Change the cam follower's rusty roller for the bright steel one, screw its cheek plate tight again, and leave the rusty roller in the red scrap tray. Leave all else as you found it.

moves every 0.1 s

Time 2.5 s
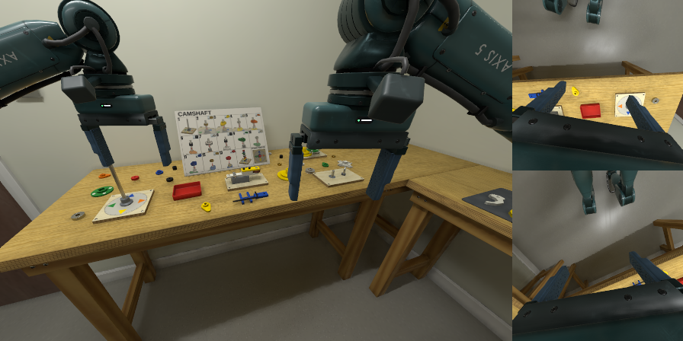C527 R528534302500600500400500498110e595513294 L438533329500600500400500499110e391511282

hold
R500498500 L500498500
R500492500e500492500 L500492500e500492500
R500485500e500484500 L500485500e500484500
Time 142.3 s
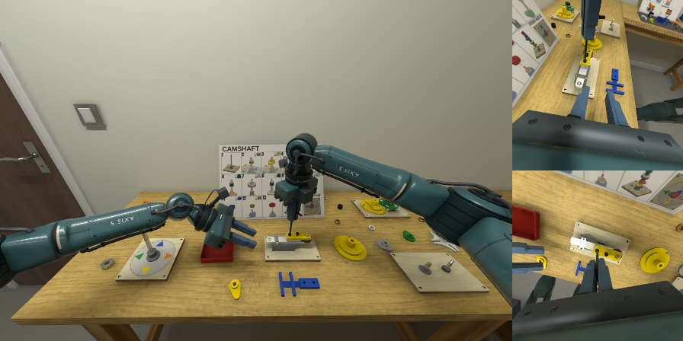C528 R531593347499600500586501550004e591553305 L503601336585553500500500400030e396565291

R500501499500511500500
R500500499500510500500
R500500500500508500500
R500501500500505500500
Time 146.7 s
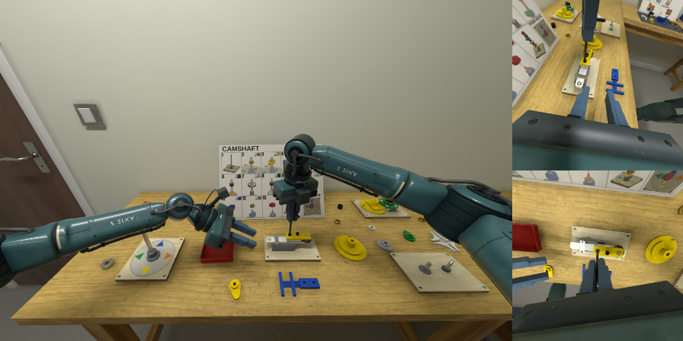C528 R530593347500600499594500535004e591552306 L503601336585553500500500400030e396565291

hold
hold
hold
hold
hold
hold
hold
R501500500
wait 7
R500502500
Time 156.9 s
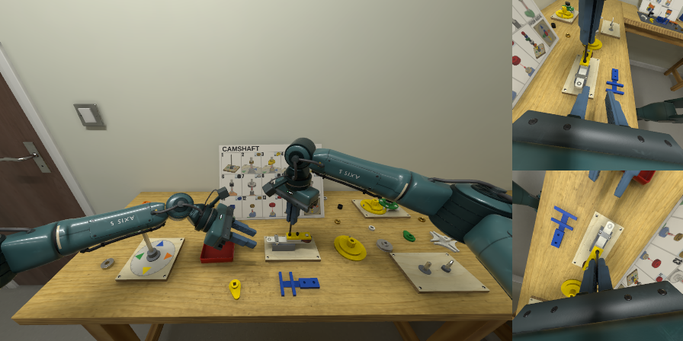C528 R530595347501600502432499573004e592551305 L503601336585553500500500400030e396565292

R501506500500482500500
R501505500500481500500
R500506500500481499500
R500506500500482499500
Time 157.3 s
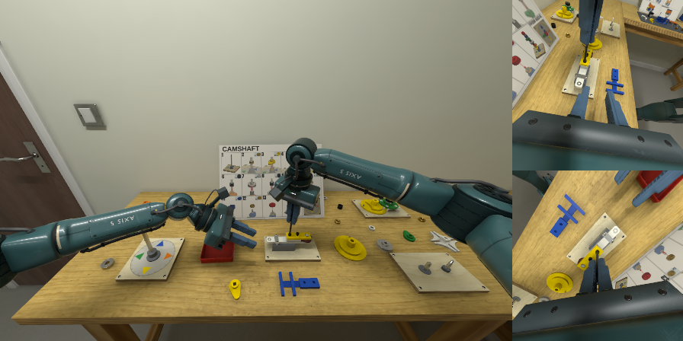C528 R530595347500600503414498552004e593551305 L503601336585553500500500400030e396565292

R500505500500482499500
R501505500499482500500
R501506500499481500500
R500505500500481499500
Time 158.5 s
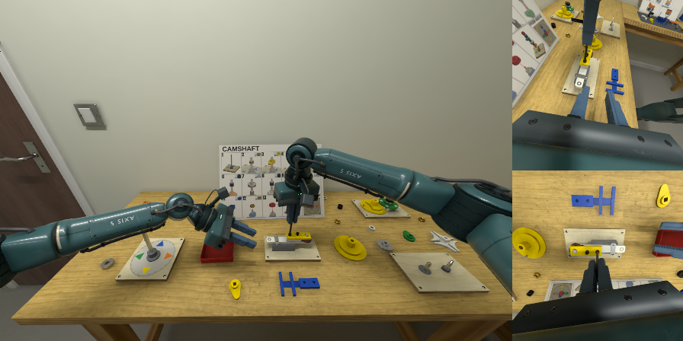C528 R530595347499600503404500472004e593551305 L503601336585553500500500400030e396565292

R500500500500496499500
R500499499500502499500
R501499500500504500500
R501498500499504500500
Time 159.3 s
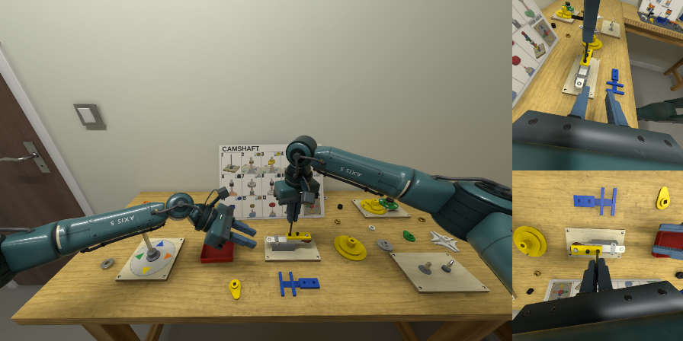C528 R530594347500600502404500473004e593550305 L503601336585553500500500400030e396564291

hold
hold
R500500500
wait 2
R500500501499500500500
R500500501499510500500
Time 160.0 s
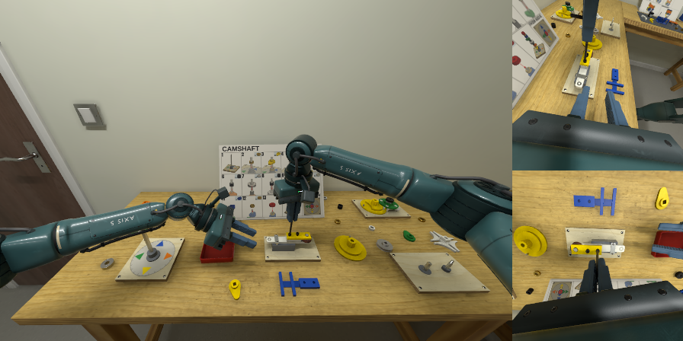C528 R530593347500600501403500475004e592550305 L503601336585553500500500400030e396565291

R500500500500528500500
R501500500500541500500
R501500500500544500500
R500500500500544500500
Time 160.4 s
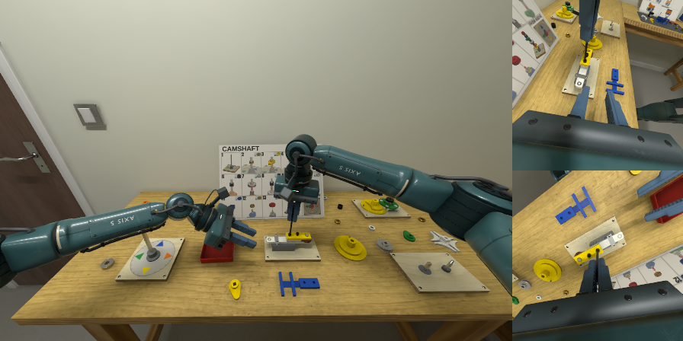C528 R530593347500600501406500535004e592550305 L503601336585553500500500400030e396565291

R500500500500544500500
R500500500500545500500
R500500500500545500500
R500500500500544500500
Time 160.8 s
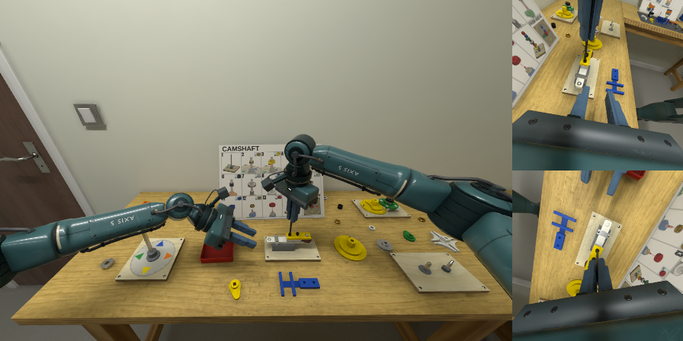C528 R530593348501600500449500586004e591550306 L503601336585553500500500400030e396565291

R500500500500545500500
R500500500500545500500
R500500500500544500500
R500500499500544500500
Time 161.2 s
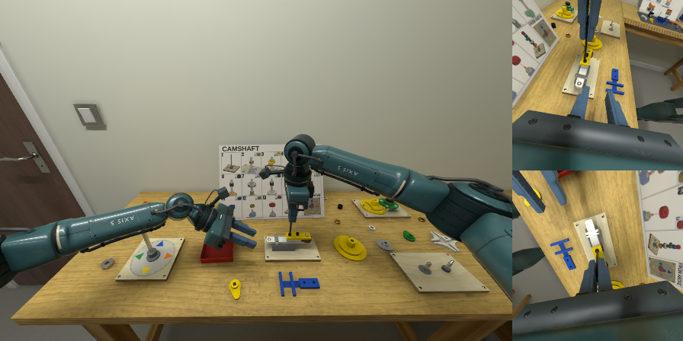C528 R530593348501600500515500599004e591551306 L503601336585553500500500400030e396565291

R500500499500545500500
R500500500500545500500
R501500500500544500500
R500500499500544500500
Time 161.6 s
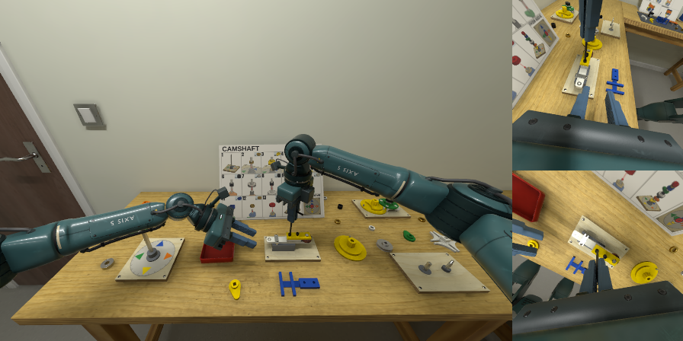C528 R531593347501600499574500568004e591551306 L503601336585553500500500400030e396565291

R500500500500545500500
R500501500500545500500
R500501500500544500500
R500500500500545500500
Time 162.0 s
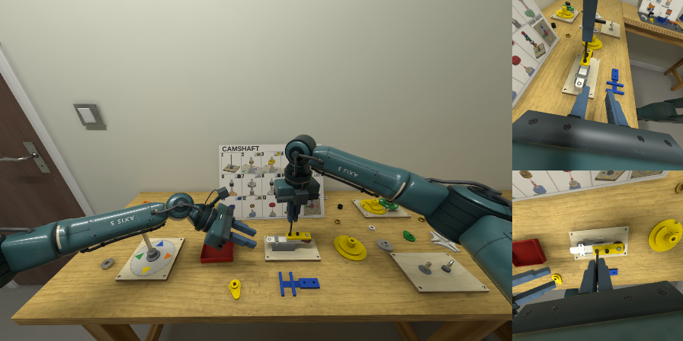C528 R531594347500600499600500505004e591552306 L503601336585553500500500400030e396565291

R500500500500544500500
R500500501499544500500
R500500501499544500500
R499500499500544500500
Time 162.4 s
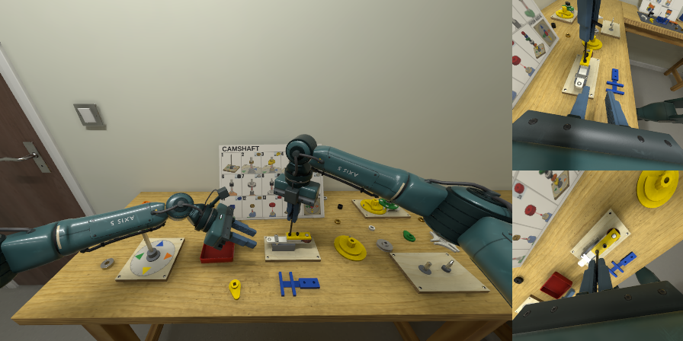C528 R531594347499600499581500441004e591553306 L503601336585553500500500400030e396565291

R499500499500544500500
R500500500500544500500
R500500500500545499500
R500500500500534500500
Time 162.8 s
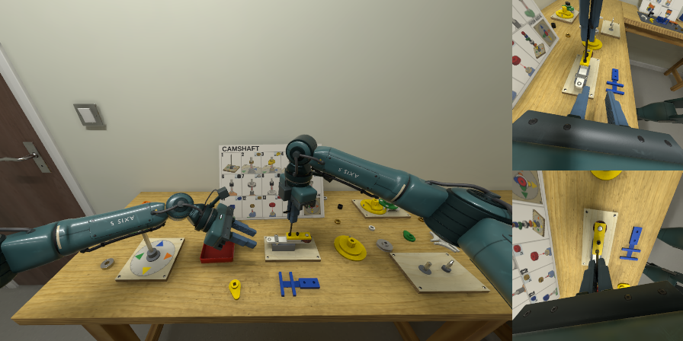C528 R530594346499600500528500404004e591554305 L503601336585553500500500400030e396565291

R499500500500517500500
hold
hold
hold
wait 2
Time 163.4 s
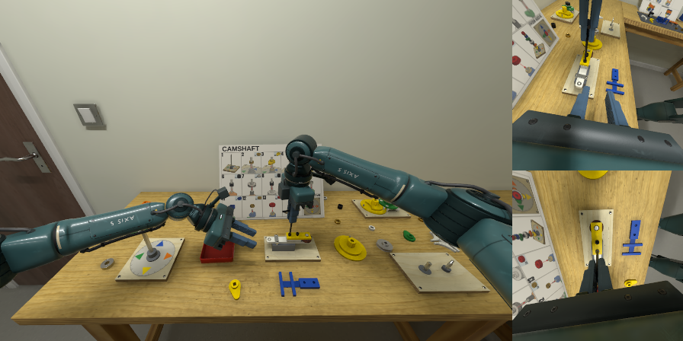C528 R530594346499600500520500402004e591554306 L503601336585553500500500400030e396565291

R500502500
R500503500
R500503500
R500503500
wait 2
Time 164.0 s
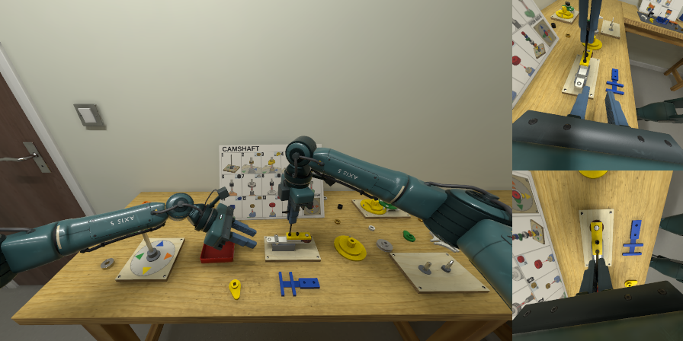C528 R530594346499600500520500402004e591554306 L503601336585553500500500400030e396565292

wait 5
R500500500
hold
hold
hold
hold
R500501500
R500502500
hold
R500503500
R500503500500498500500
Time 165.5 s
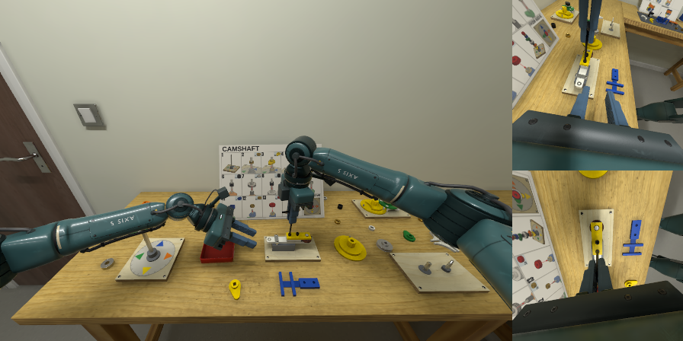C528 R530594346499600500520500402004e591554306 L503601336585553500500500400030e396565292

R500503500500495500500
R500502500500493500500
R500502500500492500500
R500503500500491500500
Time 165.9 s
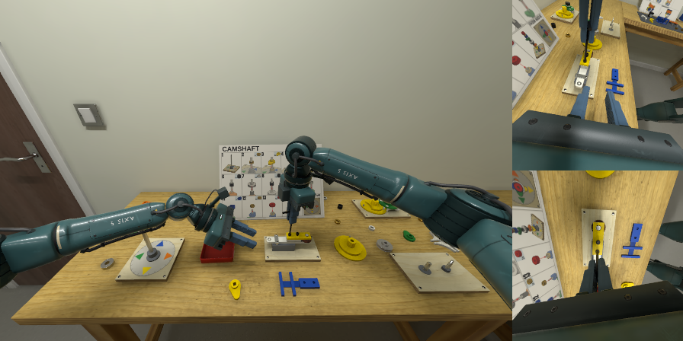C528 R530594346499600500529500404004e591554306 L503601336585553500500500400030e396565292

R500502500500492500500
R500502500500492500500
R500503500500492500500
R500503500500492500500
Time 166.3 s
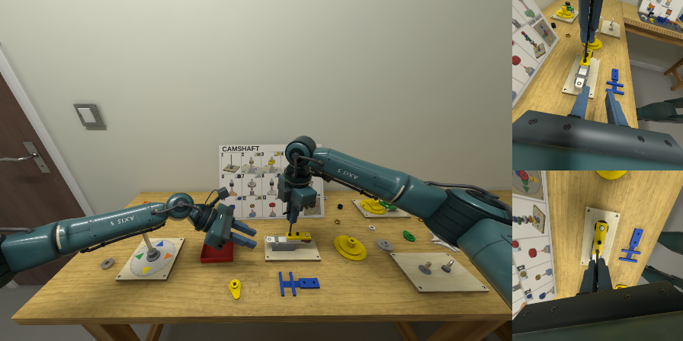C528 R530594346499600500540500409004e591554306 L503601336585553500500500400030e396565291

R500502501499491500500
R500502501499491500500
R500503500500492500500
R500503500501492500500
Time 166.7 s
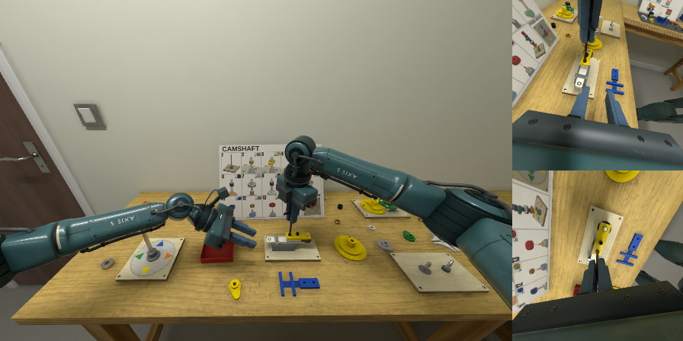C528 R530594347499600499552500414004e591554306 L503601336585553500500500400030e396565292

R500502500500492500500
R500502500500492500500
R500503500500492500500
R500503500500492500500
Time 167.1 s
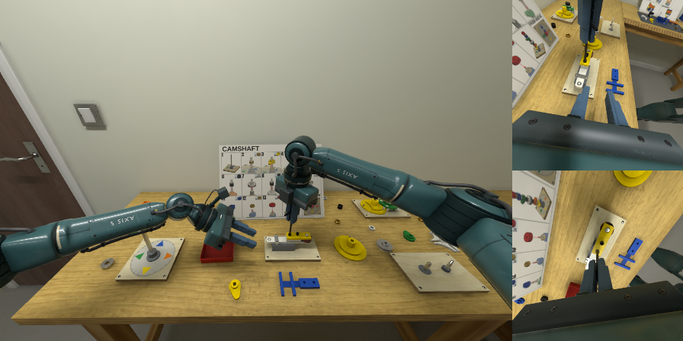C528 R530594346499600499562500421004e591554306 L503601336585553500500500400030e396565291

R500503500500492500500
R500502500500492500500
R500503500500492500500
R500503500500492500500
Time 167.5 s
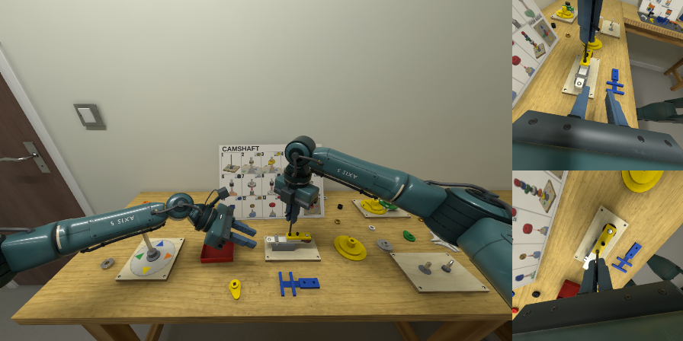C528 R530594346499600499570500429004e591554306 L503601336585553500500500400030e396565291

R500503500500491500500
R500502500500491500500
R500502501499492500500
R500503501499492500500
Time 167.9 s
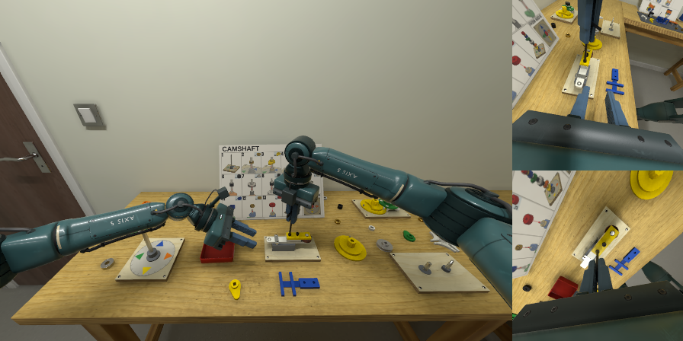C528 R530594347499600499579500438004e591553306 L503601336585553500500500400030e396565292

R500503500500492500500
R500502500501492500500
R500502500500492500500
R500503500500492500500
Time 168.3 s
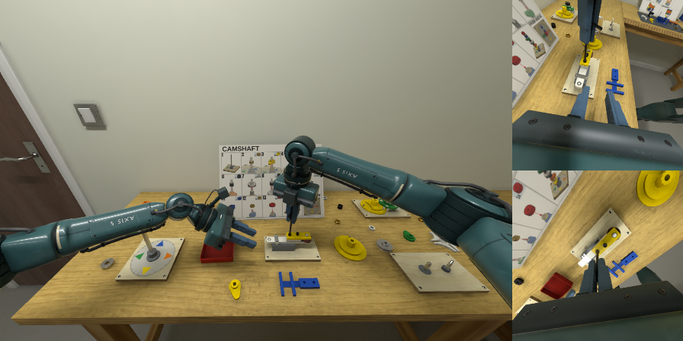C528 R530594347500600499586500448004e591553306 L503601336585553500500500400030e396565292

R500503500500492500500
R500502500500491500500
R500502500500491500500
R500503500500492500500
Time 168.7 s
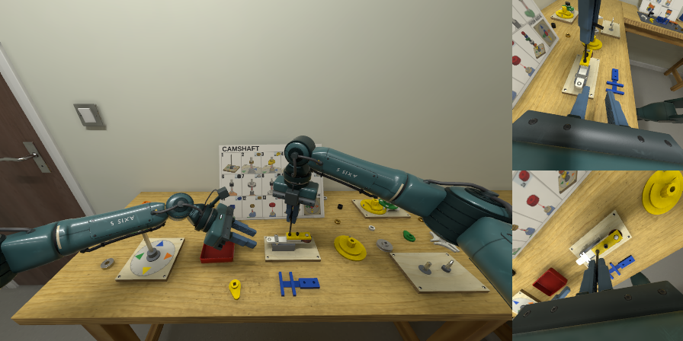C528 R530594347500600499592500460004e591553306 L503601336585553500500500400030e396565292

R500502500500492500500
R500502500500492500500
R500502500500492500500
R500503500500492500500
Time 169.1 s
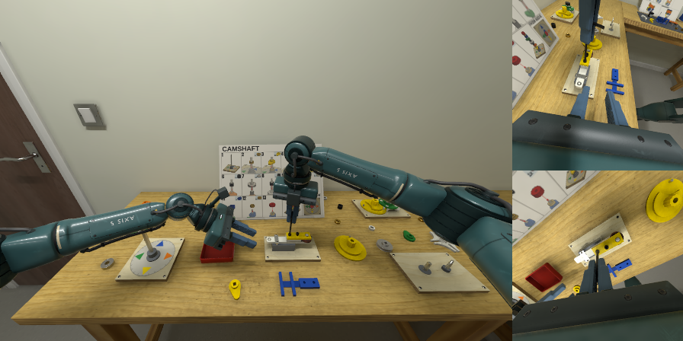C528 R530594347500600499596500471004e591553306 L503601336585553500500500400030e396565291

R500502500500492500500
R500502501499492500500
R500502501499491500500
R500503500500492500500
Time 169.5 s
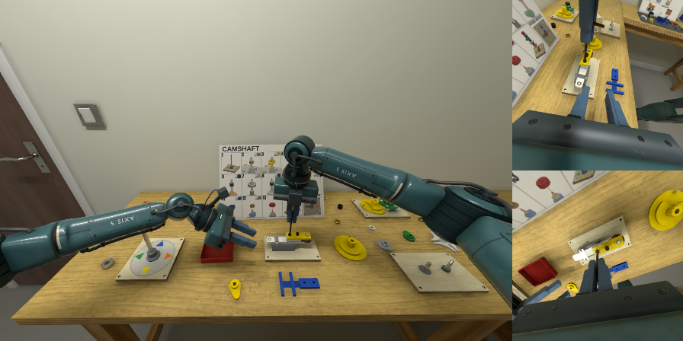C528 R530594347500600498599500483004e590553306 L503601336585553500500500400030e396565292

R500502500501492500500
R500502500500492500500
R500502500500492500500
R500502500500491500500
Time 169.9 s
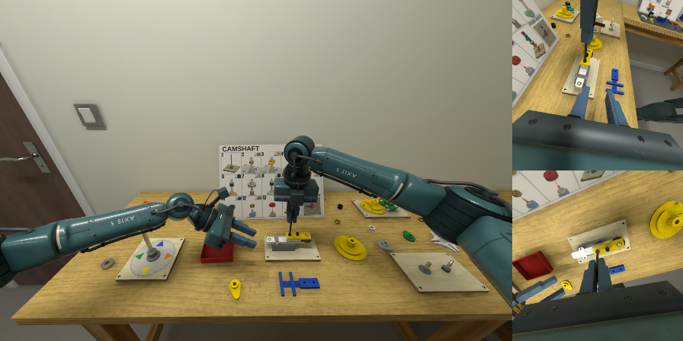C528 R530594347500600499600500494004e591553306 L503601336585553500500500400030e396565292

R500503500500491500500
R500502500500492500500
R500502500500492500500
R500502500500492500500
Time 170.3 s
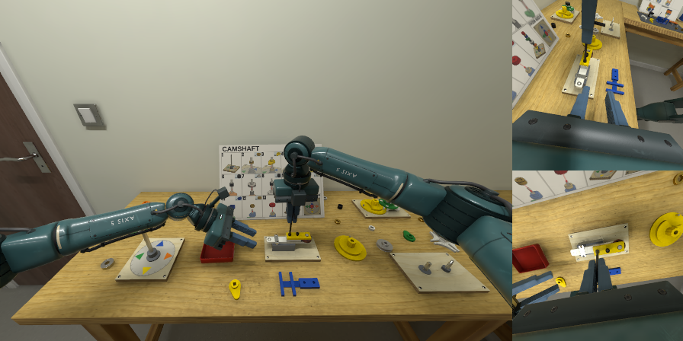C528 R530594347500600499600500507004e591553306 L503601336585553500500500400030e396565292

R500503500500492500500
R500502500500492500500
R500502500500492500500
R500502500500492500500
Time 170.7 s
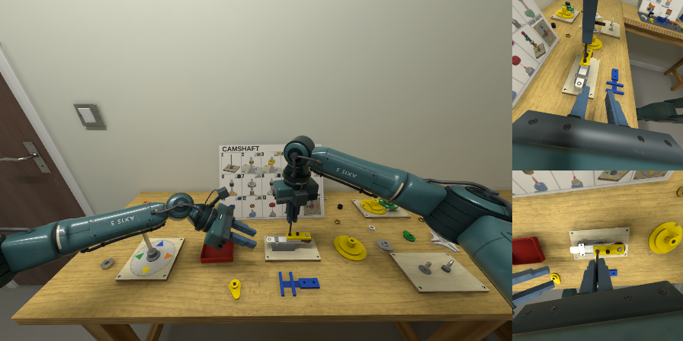C528 R530594347501600499598500519004e591552306 L503601336585553500500500400030e396565292

R500503500500492500500
R500502501499492500500
R500502501499491500500
R500503500500491500500
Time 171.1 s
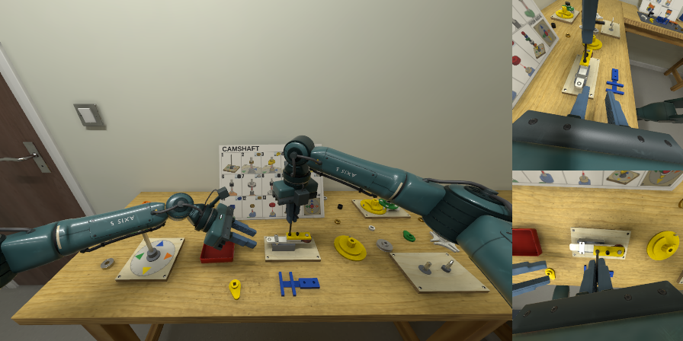C528 R530594347501600498595500531004e590552306 L503601336585553500500500400030e396565292

R500503500501492500500
R500502501500492500500
R500502500500492500500
R500502501500494500500
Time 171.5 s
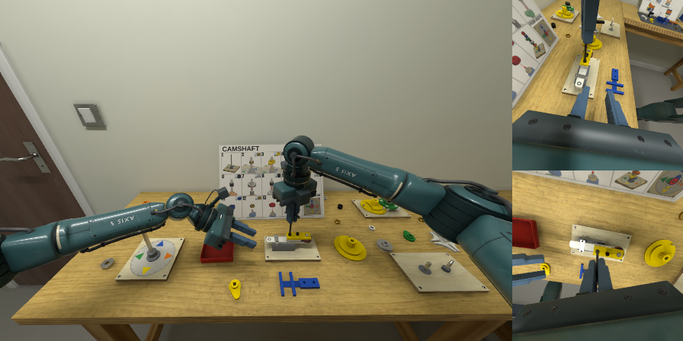C528 R530594347501600499591500542004e591552306 L503601336585553500500500400030e396565292

hold
R500502501500499500500
hold
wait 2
R500503500
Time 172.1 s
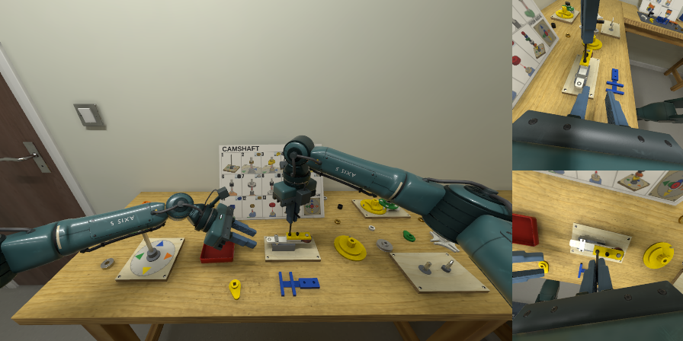C528 R530594347501600498589500545004e590552306 L503601336585553500500500400030e396565292

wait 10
R500504500
hold
R500505500
hold
R500505500500495500500
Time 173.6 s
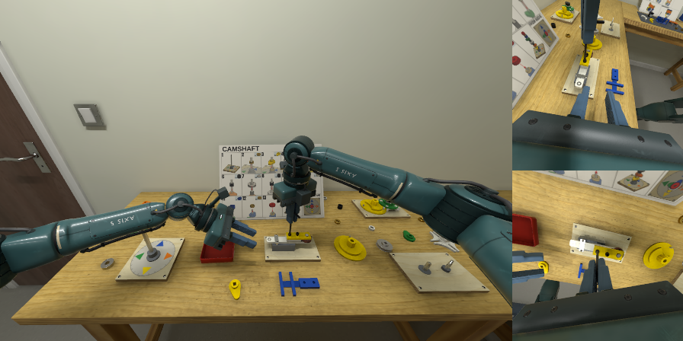C528 R530594347501600499589500546004e591552306 L503601336585553500500500400030e396565292

R500505500500486500500
R500505500500479500500
R500505500500477500500
R500506500500477500500
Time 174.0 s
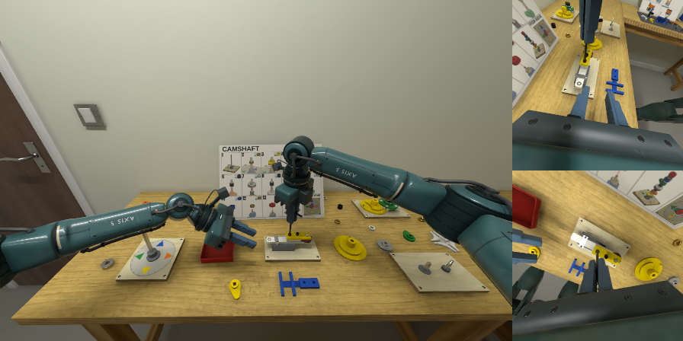C528 R530594347501600500571499570004e591552306 L503601336585553500500500400030e396565292

R500505500500477500500
R500505501499477500500
R501505501499477500500
R501503500500484500500
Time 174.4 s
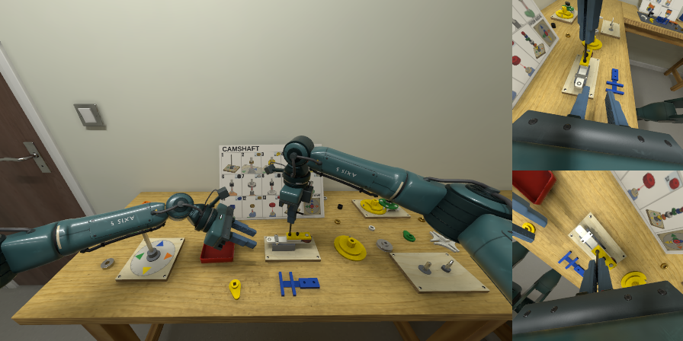C528 R530594348501600500545500589004e591552306 L503601336585553500500500400030e396565292

R501500499500495500500
R501499499500502500500
R501499499500504500500
R501500500500503500500
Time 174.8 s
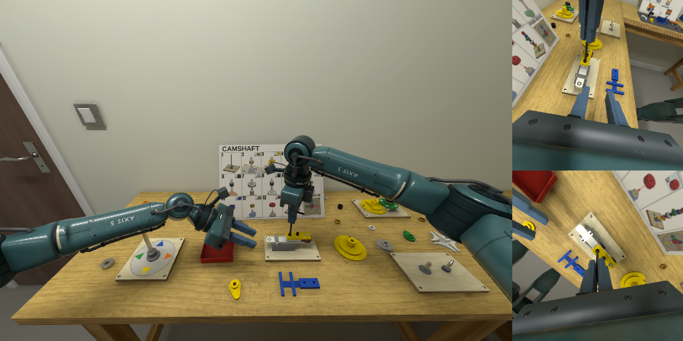C528 R531594347501600500546500589004e591551306 L503601336585553500500500400030e396564291

R500500500
hold
hold
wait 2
R499492500e498500501 L500500500500500500495
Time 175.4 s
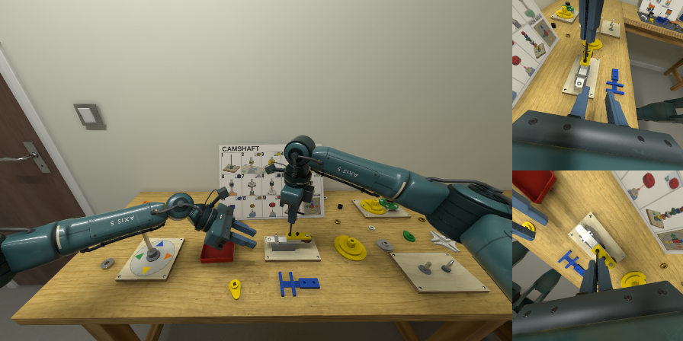C528 R530594347501600500547500588004e591552306 L503601336585553500500500400029e396564291

R500484500e497492502
R504481500e503484499 L500500500500500500495
R509481501500500501500e508485496
R514487500500498505500
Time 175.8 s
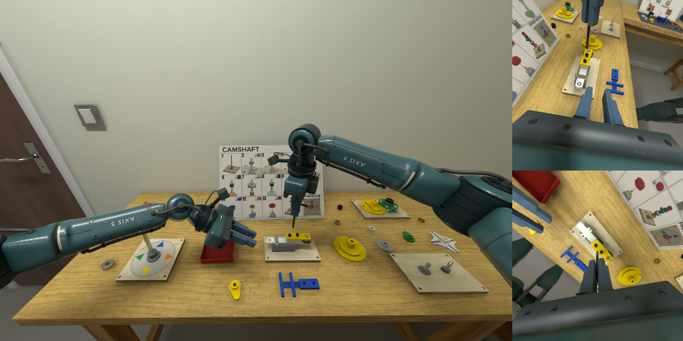C528 R533586347500600500546500589004e592547305 L503602336585553500500500400020e396565292

R518493499501495509500
R522496496501494511500
R526497494501494512500
R530496494501494512500
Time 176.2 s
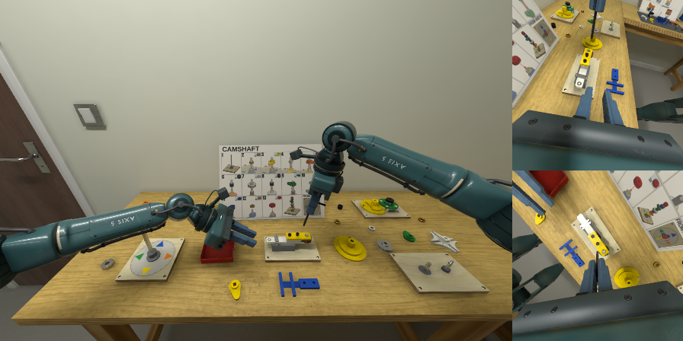C528 R543584345482598501537506593004e605550298 L503601336585553500500500400020e396565291

R534497494501494512500 L500500500
R533499494501494512500
R532500495501493513500
R529500496501493513500 L503498501500500503500
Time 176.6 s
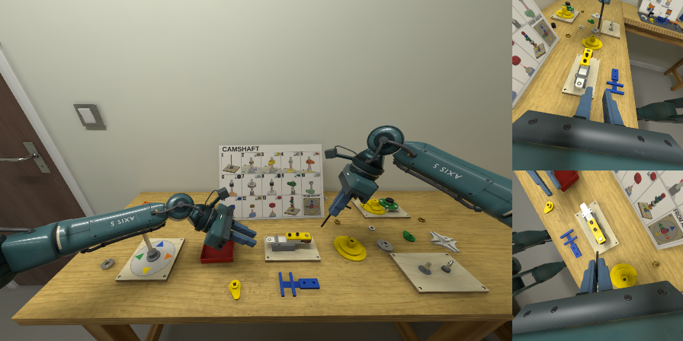C528 R558583343464593500526510596004e619553285 L503601336584554500500500400020e396565291

R526499496501494513500 L507496502500500506500
R524500497503494513500 L509495504500500508500
R523502496504495513500 L508495505500500509500
R521504496504495513500 L509495504500500510500
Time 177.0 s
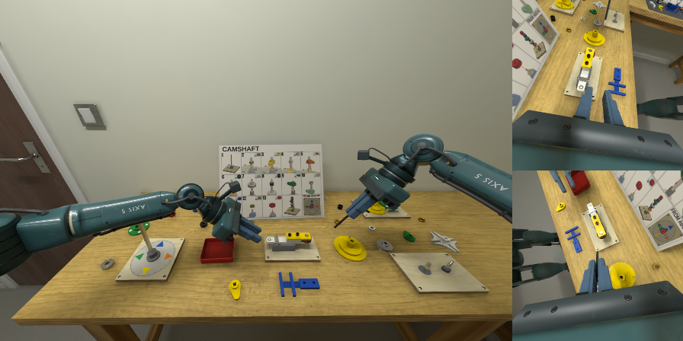C528 R568584341446584501516509598004e626556274 L507599338577564500500500400020e400559296

R520505497504495513500 L511496503500500510500
R518507498503495512500 L512495504500499511500
R517508497503496512500 L511495505500500512500
R515508496504496511500 L512497504500500512500
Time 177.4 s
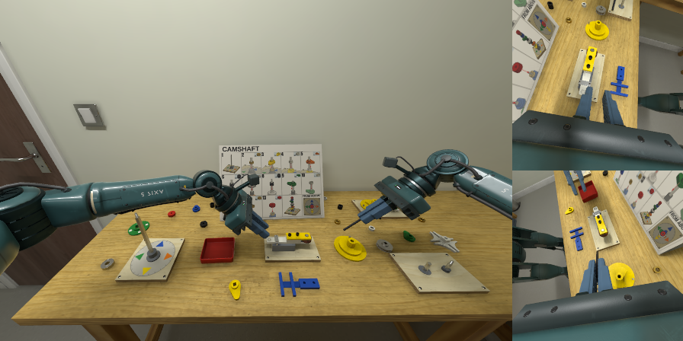C528 R576587340431572501508506600004e630559267 L512597340565576500500500400020e409550302

R514507496504496510500 L513498504500500512500
R513508497503496510500 L514498504500500512500
R511508497502496509500 L515498505500500513500
R508508497502497508500 L516499505500500513500
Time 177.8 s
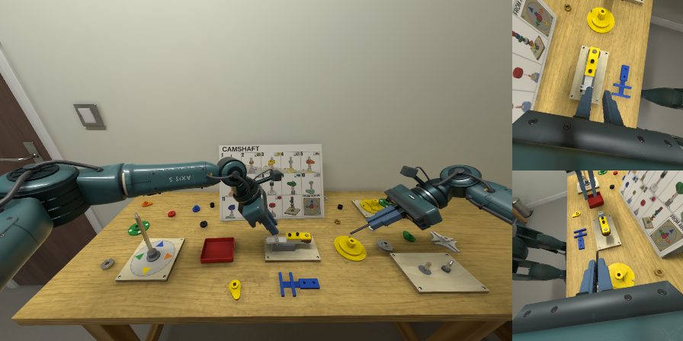C528 R581590338421561500501502600004e631561263 L518596342549587500500500400020e422542308

R506508497502498507500 L516500505500500513500
R503505499501498504500 L516502505500500513500
L516503504500500513500
L516503504500500512500
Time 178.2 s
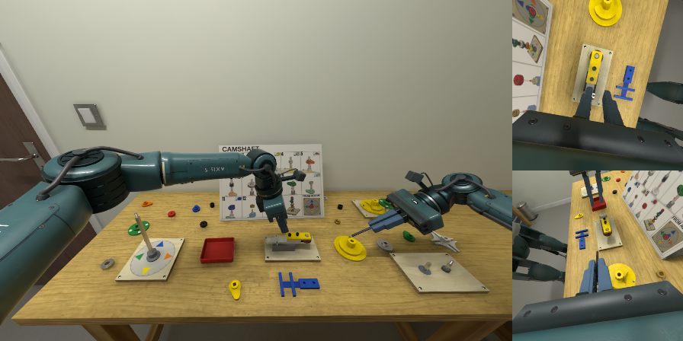C528 R582592338418557499499500600004e631562263 L525597344531595500500500400020e439537310

L516502505500500512500
L515503505500499512500
L514504504500500512500
L512504503500500511500
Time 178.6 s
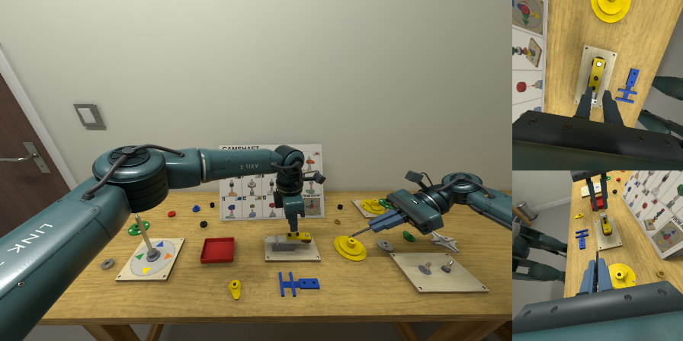C528 R582592338418558499499500600004e631562263 L532599346513599499500499400020e457536310

L511505502501500510500
L509506502501500509500
L507507502500500508500
L505511501500500505500
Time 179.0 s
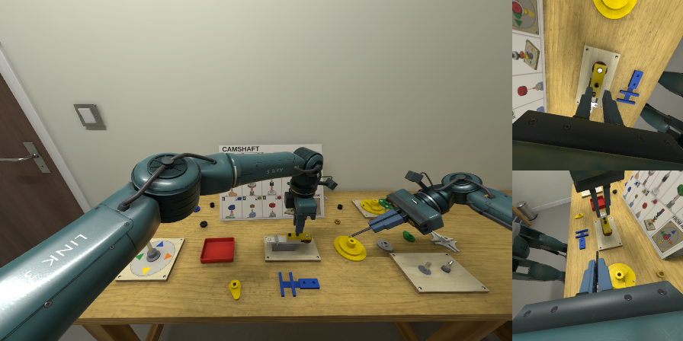C528 R582592338418558499499500600004e631562263 L535601346501600499501499400020e471538307

L504514500
L502509500
L501503500
hold
hold
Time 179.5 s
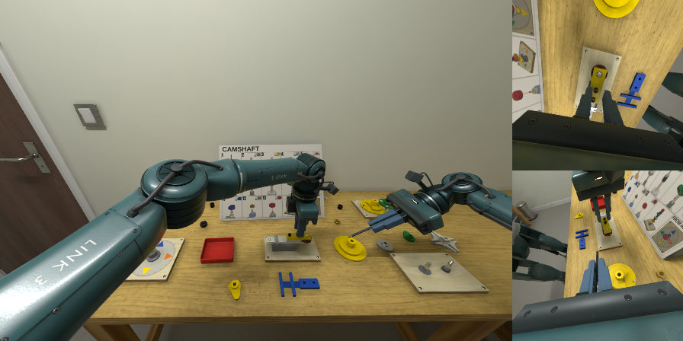C528 R582592338418558499499500600004e631562263 L536605346500600500500500400020e473541306

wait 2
L500500501
hold
L500500501
hold
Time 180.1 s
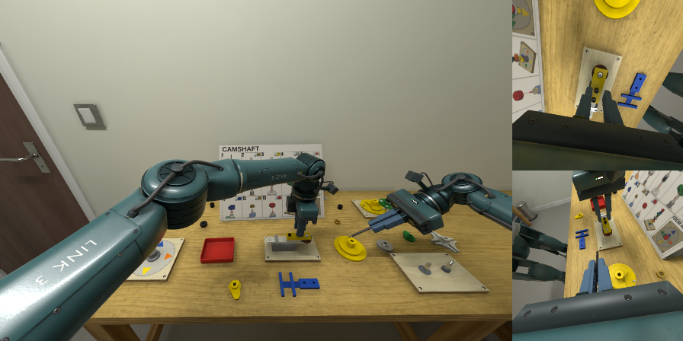C528 R582592338418558499499500600004e631562263 L536605347500600500500500400020e474541306

hold
hold
L500503500
L500507501
L499508502
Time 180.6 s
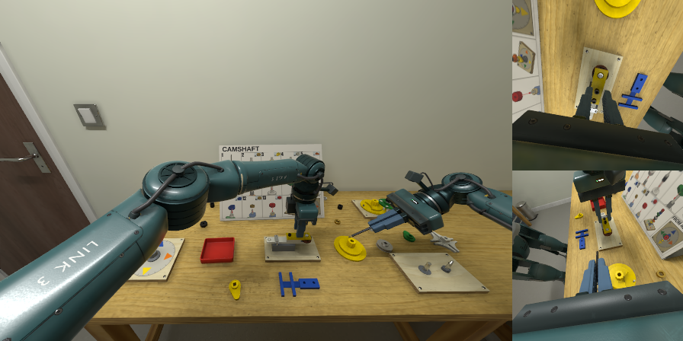C528 R582592338418558499499500600004e631562263 L536606347500600500500500400020e474542306

L499508502
hold
hold
L499500500
